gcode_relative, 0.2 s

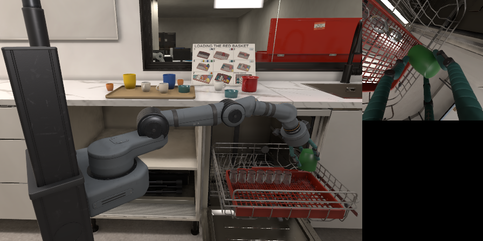R 870 -234 468, 58 -14 -80, 59 75 30, 76. Base. Camera -113 -624 958, 55 77 -33, 81 -58 0

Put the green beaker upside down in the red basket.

G91 G1 X0.3 Y-0.3 Z-0.7 A0.0 B0.0 C0.0 S67.1
